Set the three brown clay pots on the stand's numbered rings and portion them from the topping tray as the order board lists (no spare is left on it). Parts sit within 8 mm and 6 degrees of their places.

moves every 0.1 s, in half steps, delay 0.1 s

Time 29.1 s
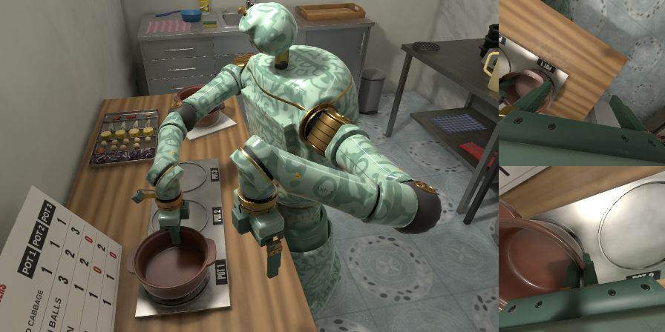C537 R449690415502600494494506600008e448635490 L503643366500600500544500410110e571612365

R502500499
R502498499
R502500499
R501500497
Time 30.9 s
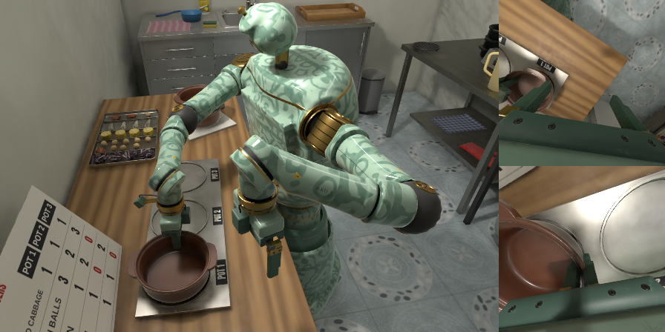C537 R449693414501600493494507600008e448637490 L503643366500600500545500410110e571612365

hold
R502500499
hold
hold
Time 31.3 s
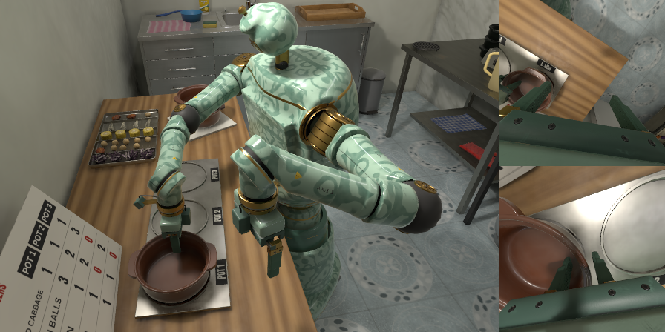C537 R449693414501600495494506600038e450636489 L503643366500600500544500410110e572612365

hold
R501488502e486502503 Le496510497
R499476503
R498454505
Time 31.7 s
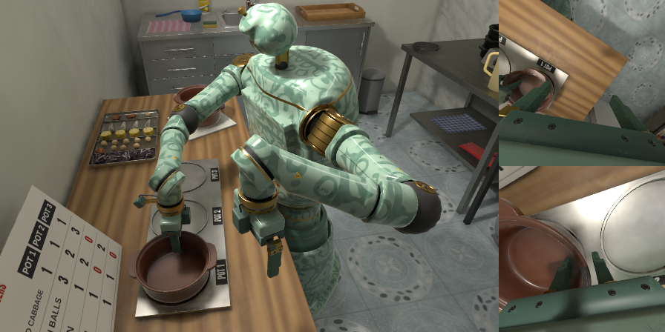C537 R449692414501600494494506600038e447636490 L503643366500600500544500410110e571614365

R498432510
R498422522500498500500
R493422538
R483440566502496499500
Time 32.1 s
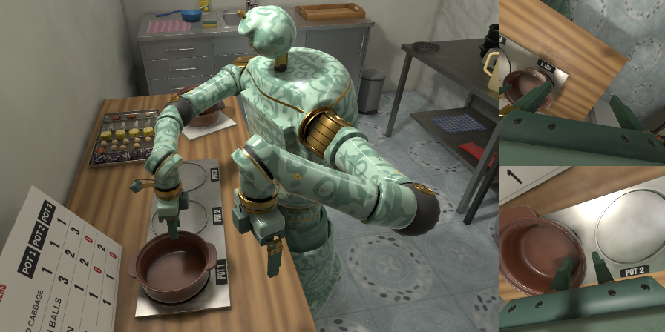C537 R449679416500600494493506600038e444629492 L503642366500600500544500410110e571613365

R477460589502492499500
R475476599501492497500
R474486602501492497500
R472492601502492499500e454506590
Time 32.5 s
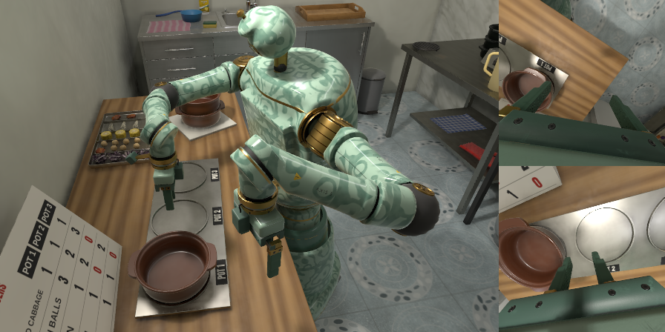C537 R444669434501600493489507599038e431625508 L503643366500600500544500410110e571613365

R471492599502490499500e463506589
R473492600502490499500
R476494601502492499500
R476494601502492499500
